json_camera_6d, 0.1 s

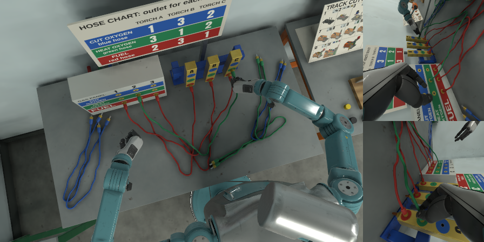R 240 -183 1189, -12 -53 84, -99 16 -4, 0, tips 15 39 125, 16 55 127, 6 45 63. L -207 63 1024, -45 -31 84, -72 68 -13, 10, tips 15 -29 124, 15 -64 126, 7 -43 74. Base. Camera 1274, 0 -19 -98
{"right": {"position": [0.240, -0.183, 1.189], "rotation": [0.112, 0.835, 0.538, -0.987, 0.158, -0.039], "gripper": 0.000, "thumb": [0.015, 0.039, 0.125], "index": [0.016, 0.055, 0.127], "middle": [0.006, 0.045, 0.063]}, "left": {"position": [-0.207, 0.063, 1.024], "rotation": [0.528, 0.664, 0.530, -0.721, 0.680, -0.133], "gripper": 0.010, "thumb": [0.015, -0.029, 0.124], "index": [0.015, -0.064, 0.126], "middle": [0.007, -0.043, 0.074]}, "base": [0.000, 0.000, 0.000]}

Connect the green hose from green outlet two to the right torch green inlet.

{"right": {"position": [0.240, -0.183, 1.189], "rotation": [0.114, 0.835, 0.538, -0.986, 0.159, -0.039], "gripper": 0.000, "thumb": [0.017, 0.057, 0.117], "index": [0.020, 0.035, 0.117], "middle": [0.006, 0.044, 0.066]}, "left": {"position": [-0.207, 0.063, 1.024], "rotation": [0.528, 0.664, 0.530, -0.721, 0.680, -0.133], "gripper": 0.010, "thumb": [0.015, -0.029, 0.124], "index": [0.015, -0.064, 0.126], "middle": [0.007, -0.043, 0.074]}, "base": [0.000, 0.000, 0.000]}
